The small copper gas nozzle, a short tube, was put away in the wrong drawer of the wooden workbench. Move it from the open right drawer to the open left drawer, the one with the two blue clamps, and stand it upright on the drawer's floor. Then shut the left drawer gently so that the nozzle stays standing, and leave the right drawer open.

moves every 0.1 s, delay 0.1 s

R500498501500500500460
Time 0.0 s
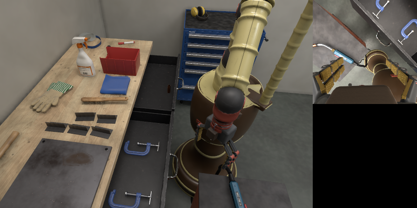C544 R554666357500600500440500580132e585530431

R499499504500500500460
R497500508500501500460
R494502517500502500500
R489503526500504500460
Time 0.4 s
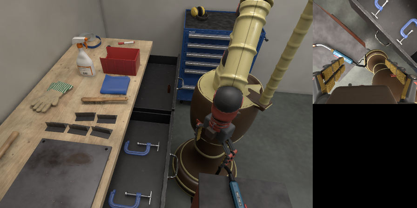C544 R553667360500600500441500581123e585530433

R484504536500505500460
R481506544500506500460
R479507548500507501460
R478507549500507501460
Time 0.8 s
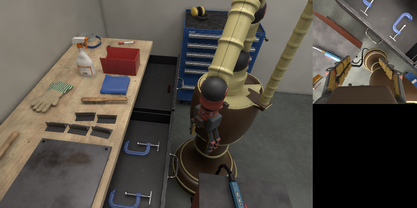C544 R545670377501600499448501586087e584528442

R477507549501506501500
R478508549501507501500
R478508548501507501500
R478508548501507501500
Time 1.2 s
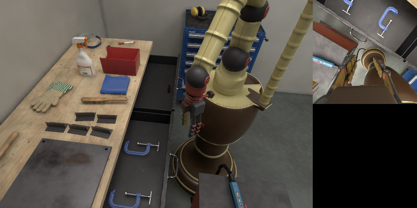C544 R535674398501600499457501590056e583527450

R478508549501507501500
R479508549501507501500
R480508549502507501500
R482508550502507501500
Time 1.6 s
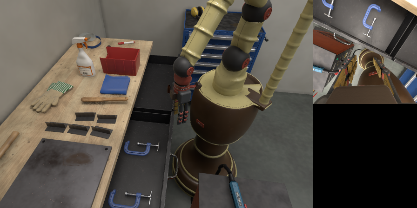C544 R526678419501600498467502594056e581528455

R484508551502507501500
R486508551502508501500
R489508551502508501500
R491509552502507501500
